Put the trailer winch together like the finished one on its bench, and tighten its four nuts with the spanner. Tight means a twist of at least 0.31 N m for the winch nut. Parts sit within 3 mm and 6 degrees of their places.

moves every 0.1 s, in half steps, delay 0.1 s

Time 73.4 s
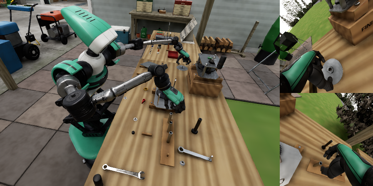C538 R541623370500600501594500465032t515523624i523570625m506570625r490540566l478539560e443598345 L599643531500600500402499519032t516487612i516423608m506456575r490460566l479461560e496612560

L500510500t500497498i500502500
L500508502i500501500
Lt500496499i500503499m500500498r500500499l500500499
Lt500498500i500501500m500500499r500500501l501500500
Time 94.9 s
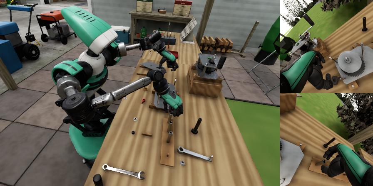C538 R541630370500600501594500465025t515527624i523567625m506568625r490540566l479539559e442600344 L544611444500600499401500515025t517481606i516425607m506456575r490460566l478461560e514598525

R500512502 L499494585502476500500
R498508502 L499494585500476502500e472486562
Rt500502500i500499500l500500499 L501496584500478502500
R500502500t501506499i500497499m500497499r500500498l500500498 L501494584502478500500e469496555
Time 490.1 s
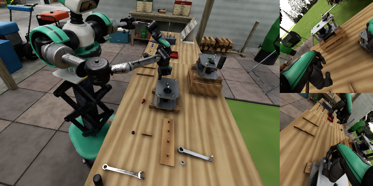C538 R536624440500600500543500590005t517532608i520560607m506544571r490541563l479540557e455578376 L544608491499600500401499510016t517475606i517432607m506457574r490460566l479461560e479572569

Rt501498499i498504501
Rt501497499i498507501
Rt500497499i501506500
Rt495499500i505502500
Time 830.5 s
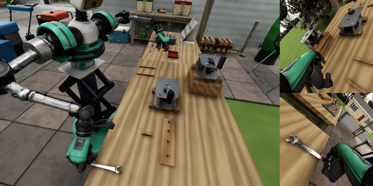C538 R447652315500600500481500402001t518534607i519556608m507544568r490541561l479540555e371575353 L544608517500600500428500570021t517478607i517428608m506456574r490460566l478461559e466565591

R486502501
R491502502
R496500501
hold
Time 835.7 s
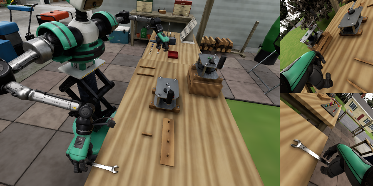C538 R448650315500600500480500402028t515525625i524568626m506568626r490541566l479539560e372575353 L544608517500600501428500570021t517478607i517428608m506456574r490460566l478461559e466565591

Rt500501500i500499500m500499500r500499500l500500499
Rt500506499i500497500m500497500r500500499
Rt501511497i499494499m500494498r500500497l500501498
Rt500498501i500501501m500501501r500500501l500500501
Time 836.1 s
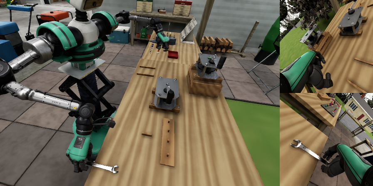C538 R448650315500600500480500402018t515531623i524564625m506565625r490540565l479539558e372575353 L544608517500600501428500570021t517478607i517428608m506456574r490460566l478461559e466565591

Ri500504501m500503501
Rt499492502i501505501
hold
Rt500499500
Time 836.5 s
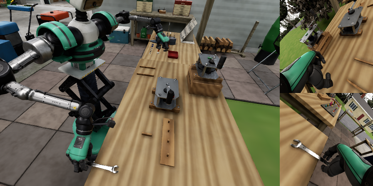C538 R448650315500600500480500402023t515528624i523566626m506566625r490540566l479539559e372575353 L544608517500600501428500570021t517478607i517428608m506456574r490460566l478461559e466565591

hold
Rt500506500i500494500m500495500
hold
Rt500505500i500493500m500495500
Rt500505500i500493500m500495500
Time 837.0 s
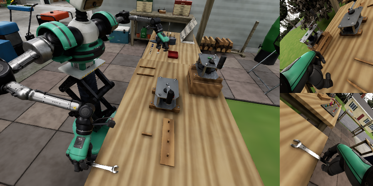C538 R448650315500600500480500402015t515532624i524562626m506562625r490540566l479539559e372575353 L544608517500600501428500570021t517478607i517428608m506456574r490460566l478461559e466565591

Rt500504500i500493499m500495500
Rt500499500i499498499m500495500
Rt500503499i499496499m500499500
Rt501514496i498493498m500496498r500500498l500500499
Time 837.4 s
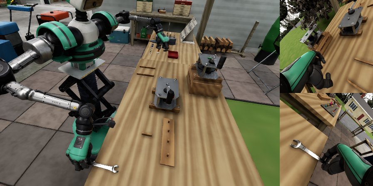C538 R448650315500600500480500402010t515532625i524558626m506557626r490540566l479539559e372575353 L544608517500600501428500570021t517478607i517428608m506456574r490460566l478461559e466565591

Rt502525491i498488496m500492495r500500497l501500497
Rt503530487i497485494m499488493
Rr500500497l501501497
Ri496484494r500500497
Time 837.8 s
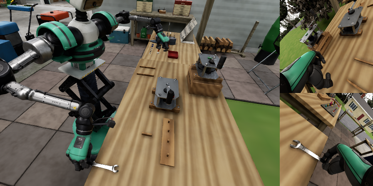C538 R448650315500600500480500402007t515535624i524557626m506557625r491540563l479539557e372575353 L544608517500600501428500570021t517478607i517428608m506456574r490460566l478461559e466565591

Rt504528488m500487494l500500498
Ri497483493r500500497l500500498
hold
Rr499500497l500501498
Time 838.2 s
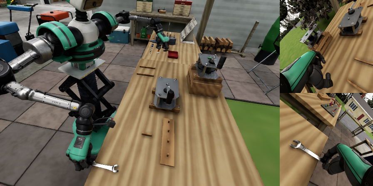C538 R448650315500600500480500402007t514535624i524556626m507558625r491540559l479540554e372575353 L544608517500600501428500570021t517478607i517428608m506456574r490460566l478461559e466565591

hold
hold
Ri496485493m498487493r500501499l500501499
hold
hold
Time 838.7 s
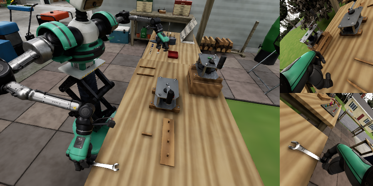C538 R448650315500600500479500402007t514535624i525556626m506558625r490541557l478541552e372575353 L544608517500600501428500570021t517478607i517428608m506456574r490460566l478461559e466565591

Rt505528488i496485494r500501499l500501499
hold
hold
R500498500r500502499
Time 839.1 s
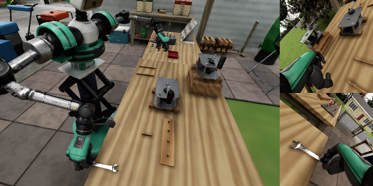C538 R448650315500600500480500402007t514535624i523557626m505557625r490542556l478542551e372575353 L544608517500600501428500570021t517478607i517428608m506456574r490460566l478461559e466565591

R500494500
R502490498
R504488499
R508486499
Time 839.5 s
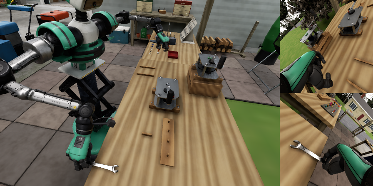C538 R448648315500600500480500402007t515535624i523557626m505557625r490543556l478542551e372575353 L544608517500600501428500570021t517478607i517428608m506456574r490460566l478461559e466565591

R513482498
R519480497
R523482496
R525484496
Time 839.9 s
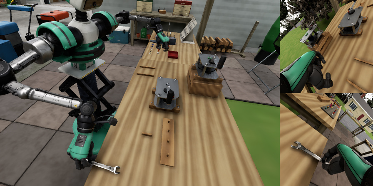C538 R451645315500600500480500402007t515535624i523557626m505557625r490543556l478542551e374575352 L544608517500600501428500570021t517478607i517428608m506456574r490460566l478461559e466565591

R525486495
R521490496
R515492497
R509496498
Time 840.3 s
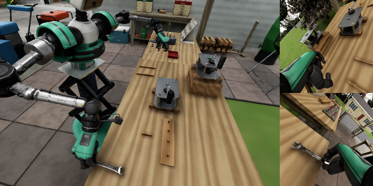C538 R456643314500600500480500402007t515535624i523557626m505557624r490543556l478542551e378577352 L545608517500600501428500570021t517478607i517428608m506456574r490460566l478461559e466565591

hold
hold
Rt503528488i498483493m500489495
R500498502
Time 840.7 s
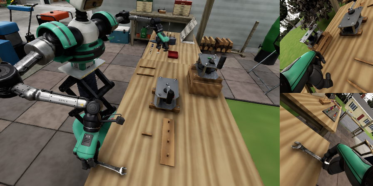C538 R457643314500600500480500402007t515535624i523557626m505557624r490543556l478542551e379578351 L544608517500600501428500570021t517478607i517428608m506456574r490460566l478461559e466565591

R501498506
R504496513500500498500
R505494525
R510492536499500496500
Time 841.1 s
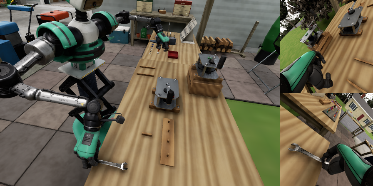C538 R457642315500600500480500402007t514535624i526556626m505558625r490543556l478542551e379578351 L545608517500600501428500570021t517478607i517428608m506456574r490460566l478461559e466565591

R515490552499498496500
R519488562499498494500i494485494m500487494
R520490571
R519492573501498496500
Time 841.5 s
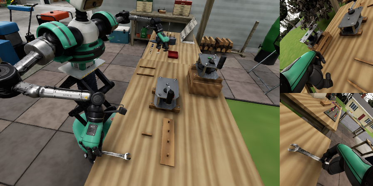C538 R461640326504600499480500402007t514535624i524557626m506558625r490543556l478542551e379578351 L544608517500600501428500570021t517478607i517428608m506456574r490460566l478461559e466565591

R521496575e521506498
R519498575500500498500t505528488i498483493
R521498575
R518500577
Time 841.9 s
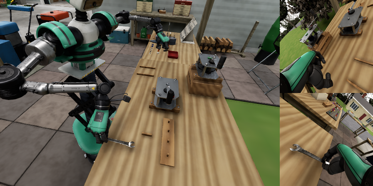C538 R465639342506600499481500402007t514535624i525556626m506558625r490543556l478542551e384580351 L544608517500600501428500570021t517478607i517428608m506456574r490460566l478461559e466565591

R521502575
R521502575
R519502575500500498500e546518502
R519500575
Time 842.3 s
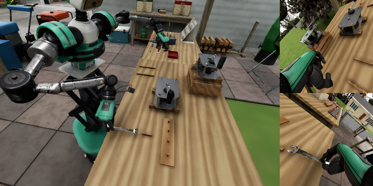C538 R469640357506600499481500402006t514535624i526556626m507558625r490543556l478542551e393585352 L545608517500600501428499570021t517478607i517428608m506456574r490460566l478461559e466565591

R519500575
R521500575t507527488m499490494
R518504577t503517492i496490496m499492496e561502511
R518504577e570478509
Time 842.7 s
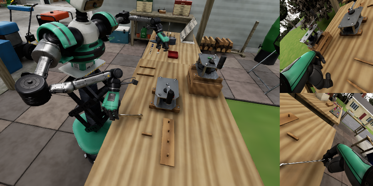C538 R472640371507600499481500402000t515547620i524549624m506552623r490543556l478542551e401589353 L545608517500600501428500570021t517478607i517428608m506456574r490460566l478461559e466566591

R521502575e573466511
R519506575t503516492i497490495e574470516
R521504575t503517492e575472522
R519504575e574480528
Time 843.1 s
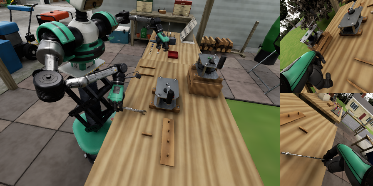C538 R476641386507600499481500402000t515548621i523549624m505551623r490543556l478542551e416583356 L545608517500600501428500570021t517478607i517428608m506456574r490460566l478461559e466565591

R519502575e573482534
R519504575i497490496m501492496e570486539
R521504575e567490545
R523504575m500491496e564492548
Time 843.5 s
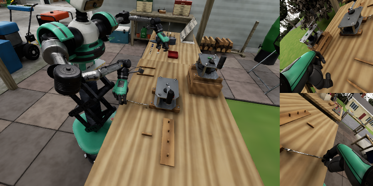C538 R481642404507600499481500402000t515548621i524549624m506551623r490543556l478542551e435579365 L545608517500600501428500570021t517478607i517428608m506456574r490460566l478461559e466566591

R523508571t503517491i496489495e564484552
R525510566e559476554
R525508553e550470548
R521508542e539474542
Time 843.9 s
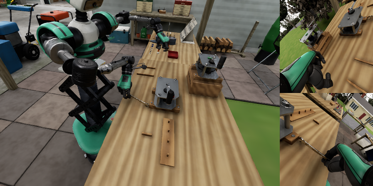C538 R486644418507600499481500402000t516548621i525549624m505550623r490543556l478542551e447575376 L545608517500600501428500570021t517478607i517428608m506456574r490460566l478461559e466566591

R515504527e525480529
R511500516
Ri495487494e506490509
R504502503
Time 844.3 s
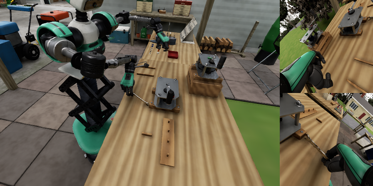C538 R488645423507600499480500402000t517548621i525550625m505548622r490543556l478542551e450573380 L544608517500600500428500570021t517478607i517428608m506456574r490460566l478461559e466566591

R502500500t501517491
Ri493488495
hold
R500498500
R498498500e500486500
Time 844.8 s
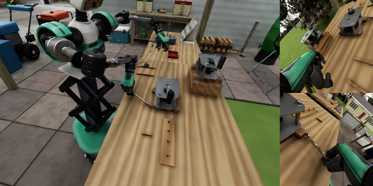C538 R488645423507600499480500402000t518548621i526550625m505544620r490543556l478542551e451572380 L544608517500600501428500570021t517478607i517428608m506456574r490460566l478461559e466566591

R492500497e500478500
R489500496
R483502495500498502500t501516492i493486493
R481500492
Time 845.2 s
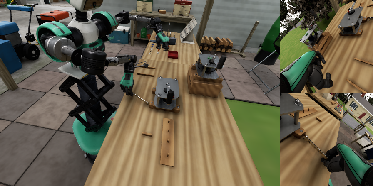C538 R487645423507600499480500402000t517549620i526550625m505544620r490543556l478542551e451569380 L544608517500600500428500570021t517478607i517428608m506456574r490460566l478461559e466566591

R477502490502498502500t501516492i493488494
R478500488502498502500i494490495e485508481
R476500487499498504500t502515492i495491496
R476500487t501509496i497493497m501501501e485514481
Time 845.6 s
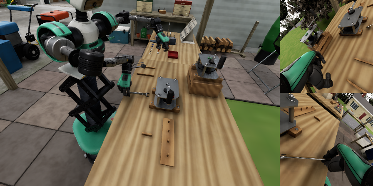C538 R482646421505600500481501402000t516551620i524548624m505545620r490543556l478542551e448570376 L545608517500600500428500570021t517478607i517428608m506456574r490460566l478461559e466566591

R478502486500500502500t500501500i498496498m501504503
R479502484502500502500i499495498
R479500482
R477500483499500504500
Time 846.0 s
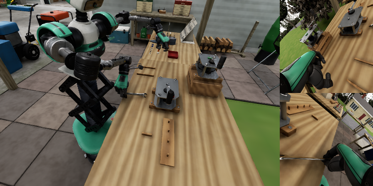C538 R478646418504600500481500402000t516550620i524550625m505545620r490543556l478542551e445572373 L545608517500600500428500570021t517478607i517428608m506456574r490460566l478461559e466566591

R479500484
R479500484
R479500484502500502500
R479502484
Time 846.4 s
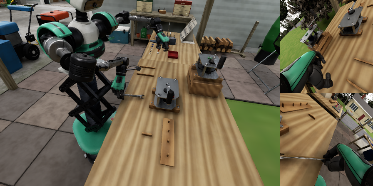C538 R474646415502600499482500402000t516550621i525551625m505545620r490543556l478542551e442571370 L545608517500600500428500570021t517478607i517428608m506456574r490460566l478461559e466566591

R479502484
R479502484500502502500
R478500486
R480500486500500502500
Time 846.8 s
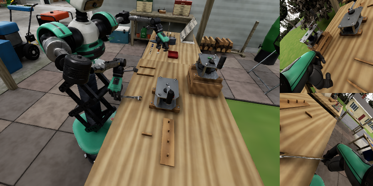C538 R469646412501600500481500402000t516550621i525551625m505545620r490543556l478542551e438571367 L544608517500600500428500570021t517478607i517428608m506456574r490460566l478461559e466566591

R484500489
R486500489
R491500492
R494500497
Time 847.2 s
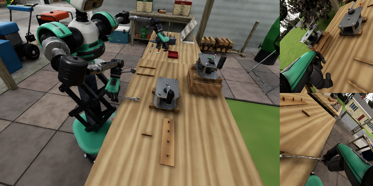C538 R466647409500600500481500402000t516550621i525551625m505545620r490543556l478542551e435571364 L545608517500600500428500570021t517478607i517428608m506456574r490460566l478461559e466566591

hold
R498500500
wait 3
R500498500502500500500
R500500500504500499500
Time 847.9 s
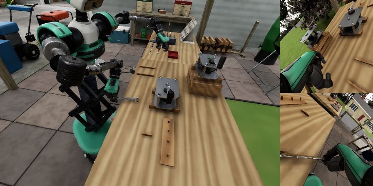C538 R465647409500600500481500402000t516550621i525551625m505545620r490543556l478542551e434571364 L545608517500600501428500570021t517478607i517428608m506456574r490460566l478461559e466566591

R500500500509500498500
R500500502513500498500
R500500502519500497500
R500502502523500496500
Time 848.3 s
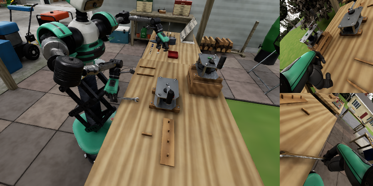C538 R465647409501600506481506402000t516550621i525551625m505545620r490543556l478542551e432571362 L545608517500600500428500570021t517478607i517428608m506456574r490460566l478461559e466566591

R500502500523500494500
R500502500525500495500t500502499i497493497e455494478
R500502502525500495500t500503499
R500502502525500495500t500504498i497492497m500503502
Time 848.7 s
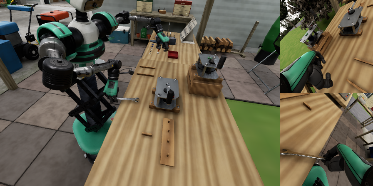C538 R465647410504597522482522404000t516550621i524551625m505545620r490543556l478542551e423571357 L544608517500600500428500570021t517478607i517428608m506456574r490460566l478461559e466566591

R502502502525500495500t500506498i497491497m500502502
R500502502527500495500t500506497
R500502502527500495500t501507497i497491496m500501502
R498502502525500495500i497490496
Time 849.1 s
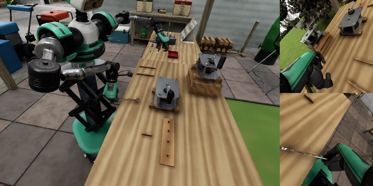C538 R465648411508592540483540410000t516551621i524551626m505545620r490543556l478542551e413572353 L545608517500600500428500570021t517478607i517428608m506456574r490460566l478461559e466566591

R500502502525500495500t501508496m500501501
R500502502525500495500t501509496
R500500502525500495500m500500501
R500500502525500495500t501510496i496490496
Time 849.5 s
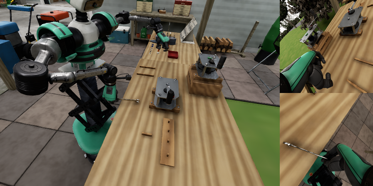C538 R465648412511582556484557419000t516551621i525549625m505545620r490543556l478542551e403573351 L545608517500600500428500570021t517478607i517428608m506456574r490460566l478461559e466566591

R500502502525500495500t501510495
R498502500525500495500t501511494m500499500
R498502500525500495500t501512494i496489495
R500502500525500495500t502513494
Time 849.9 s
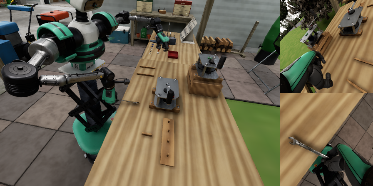C538 R465648413514571569487571431000t516551621i525549625m505544620r490543556l478542551e395574350 L545608517500600500428500570021t517478607i517428608m506456574r490460566l478461559e466566591

R500502500525500495500t502513493m500498500
R500502502525500495500t502514493
R500502502525500496500
R500502500523500496500i495489495m500498499
